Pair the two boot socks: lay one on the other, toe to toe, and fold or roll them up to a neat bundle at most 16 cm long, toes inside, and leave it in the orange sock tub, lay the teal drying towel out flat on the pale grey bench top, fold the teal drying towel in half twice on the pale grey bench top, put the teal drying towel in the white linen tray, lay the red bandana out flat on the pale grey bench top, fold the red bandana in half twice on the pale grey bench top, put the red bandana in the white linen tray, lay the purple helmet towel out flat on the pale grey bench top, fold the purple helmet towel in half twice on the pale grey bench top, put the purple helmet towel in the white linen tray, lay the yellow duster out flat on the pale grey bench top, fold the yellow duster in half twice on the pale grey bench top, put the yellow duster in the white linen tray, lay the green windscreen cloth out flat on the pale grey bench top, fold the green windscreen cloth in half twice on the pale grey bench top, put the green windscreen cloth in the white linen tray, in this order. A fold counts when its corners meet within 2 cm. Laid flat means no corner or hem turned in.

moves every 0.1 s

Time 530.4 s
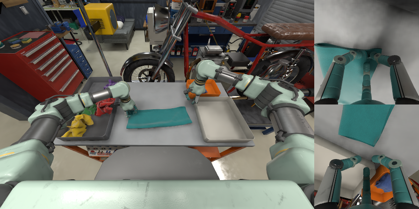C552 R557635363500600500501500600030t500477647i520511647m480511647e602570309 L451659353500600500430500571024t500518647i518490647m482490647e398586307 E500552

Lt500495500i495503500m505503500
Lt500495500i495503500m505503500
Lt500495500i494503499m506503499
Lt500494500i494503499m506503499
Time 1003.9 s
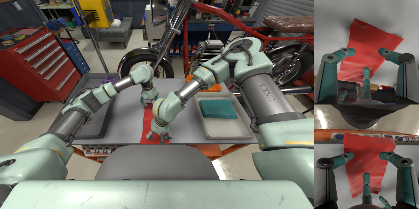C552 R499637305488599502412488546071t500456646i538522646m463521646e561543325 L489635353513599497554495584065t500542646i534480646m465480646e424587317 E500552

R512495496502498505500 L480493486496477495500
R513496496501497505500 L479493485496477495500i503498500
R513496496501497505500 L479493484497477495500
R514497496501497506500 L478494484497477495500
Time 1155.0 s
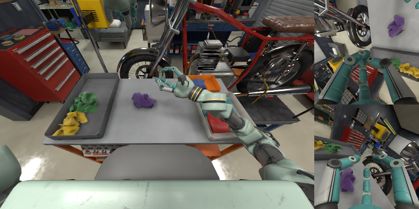C552 R503576346423500564564500577037t500474646i523513647m477513647e602611282 L472529361497579561537558427002t500500645i510509646m511494640e410492296 E500552

Lt500493496i479497491m499512497
Lt500492496i478498490m500512497
Lt500493496i479498491m499512497
L499501498500500501500t500494496i482501491m501507498
R501500498 L499508497499503503500t500503499i489497495m494503501
R503501498501499498500 L498519497497507505500t500517502i503490499m480495505
R505503497501497497500 L496531496496512509500t500523502i513484500m471490506
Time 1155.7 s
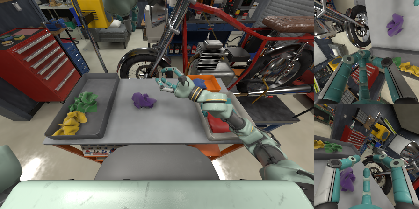C552 R503576346423500564564500577037t500474646i523513647m477513647e603611282 L472532360497579561533558426003t500502643i512509645m509493639e410492297 E500552

R507504496501496496500 L494540496494515511500i513483501m471489507e490526517
R507504496501495496500 L494544495494518513500t500514501i508485501m480496503
R508504495502495496500 L495545495493518514500t500506501
R508504495502495496500 L495545495494519514500
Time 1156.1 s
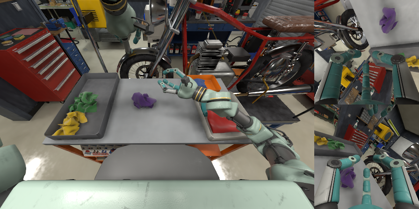C552 R506578345420503559559496580037t500474646i523513647m477513647e609606281 L470547359496583555508555417034t500525647i522489646m479486646e407500301 E500552

R509505495501496495500 L495545495493518514500
R509505495501496495500 L495545494493519514500
R509504496501496495500 L496544494493518514500
R508505495501495496500 L496544495493518514500
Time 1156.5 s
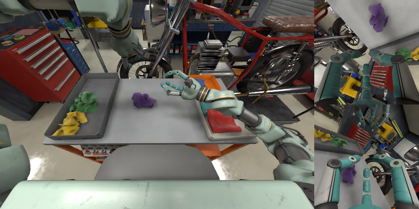C552 R509580344417507556555491583037t500474646i523513647m477513647e615600280 L469562358494586550482548414035t500526647i522488646m478487646e406508306 E500552

R508504496502495496500 L497543496493518513500
R507505495502495496500 L497543496493519512500e500532517
R507504496502496495500 L497541496493520511500e499534516
R507504496501496496500 L497541495493521510500e498535514
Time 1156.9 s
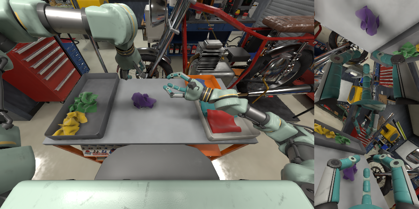C552 R511582343415510552550487585037t500474646i523513647m477513647e620593278 L468577357492589544457537417035t500526647i522488646m478487646e406517311 E500552

R507504496501496496500e514473501 L497540495493521510500e499534513
R507505495501496496500e514472501 L498540494492520510500
R507504495501496496500e513472501 L499539494492520510500
R507504496501496495500e510474501 L499538495492520509500
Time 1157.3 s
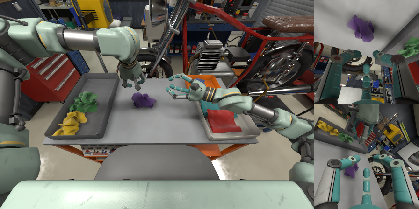C552 R514584341413513548546484587037t500474646i523513647m477513647e625585278 L468590355491592538436524427035t500526647i522488646m478487646e405527315 E500552

R507505496501496495500 L499537495492521509500
R507504496501495495500 L498535496492521509500
R506504495501495496500 L498534495492521510500
R506504495501496496500 L498533496493520510500
